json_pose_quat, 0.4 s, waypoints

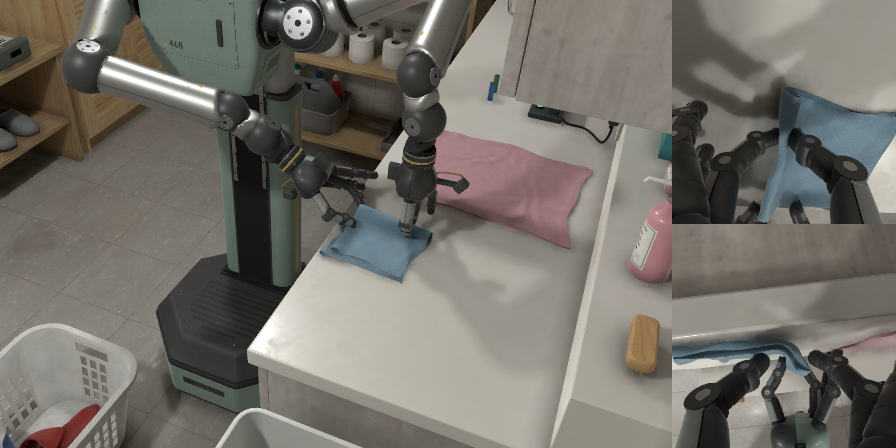R 297 446 928, -4 82 -57, -100 -2 5, 36, tips 0 -23 145, 23 103 129, 0 31 146, -23 103 129. L 291 561 929, 3 0 -100, 100 4 3, 0, tips 0 10 145, 23 -78 145, 0 -7 146, -23 -77 145. Camera 1322 825 1759, -73 -30 -62, -40 92 3
{"right": {"position": [0.297, 0.446, 0.928], "rotation": [0.307, -0.625, 0.630, 0.344], "gripper": 0.036, "thumb": [0.000, -0.023, 0.145], "index": [0.023, 0.103, 0.129], "middle": [0.000, 0.031, 0.146], "ring": [-0.023, 0.103, 0.129]}, "left": {"position": [0.291, 0.561, 0.929], "rotation": [0.011, 0.695, 0.719, 0.008], "gripper": 0.000, "thumb": [0.000, 0.010, 0.145], "index": [0.023, -0.078, 0.145], "middle": [0.000, -0.007, 0.146], "ring": [-0.023, -0.077, 0.145]}}

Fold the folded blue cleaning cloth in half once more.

{"right": {"position": [0.296, 0.434, 0.930], "rotation": [0.304, -0.629, 0.628, 0.343], "gripper": 0.037, "index": [0.023, 0.102, 0.130], "ring": [-0.023, 0.102, 0.129]}, "left": {"position": [0.287, 0.561, 0.931], "rotation": [0.011, 0.691, 0.722, 0.008], "gripper": 0.024, "thumb": [0.000, 0.024, 0.145], "index": [0.023, -0.098, 0.134], "middle": [0.000, -0.023, 0.146], "ring": [-0.023, -0.098, 0.133]}}
